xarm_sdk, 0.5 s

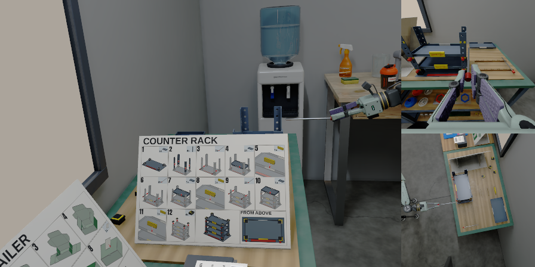R 780 -141 201, 94 -2 -33, -2 -100 0, 13. Base. Camera 997 1216 627, 20 -92 -33, -98 -18 -7
arm.set_servo_cartesian([780.1, -140.5, 200.7, 179.9, -70.9, -1.3])
arm.set_gripper_position(90)
base.move(0.0, 0.0, 0.0)

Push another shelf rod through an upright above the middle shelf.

arm.set_servo_cartesian([781.9, -120.1, 210.4, 179.4, -72.1, 0.4])
arm.set_gripper_position(3)
base.move(0.2, 0.0, 0.0)
